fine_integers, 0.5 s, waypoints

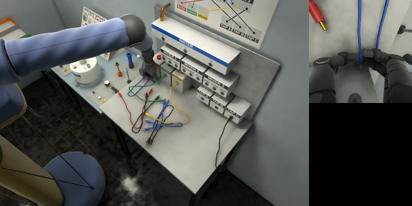R 874 -78 805, 7 13 -99, -17 98 12, 8, tips 0 -18 159, 15 10 160, -15 16 160. Base. Camera 254 -969 1961, 35 49 -80, 76 -64 -6
87419,-7771,80544,-2604,30398,1956,825,0,-1773,15869,1517,1018,15999,-1517,1586,15987,0,0,0

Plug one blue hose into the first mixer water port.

87243,-7783,81166,-2609,30406,1916,0,0,-1177,15605,1517,598,15794,-1517,1112,15766,-2,3,2
